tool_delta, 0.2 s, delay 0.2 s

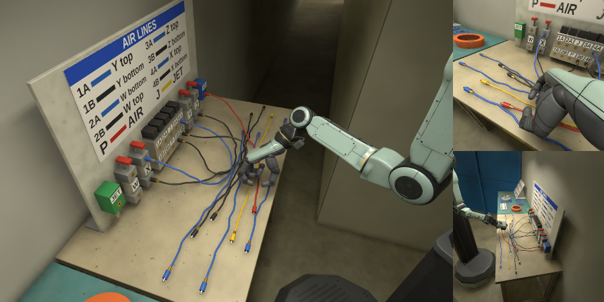R 101 712 642, -5 90 -43, -98 4 20, 10, tips 22 36 129, 24 78 130, 8 52 89, -14 49 80. Base. Camera 762, 0 66 76, 100 0 0

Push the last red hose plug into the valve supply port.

R502499505501501495501t500500500i500500500m500500500r500500500 B500500500
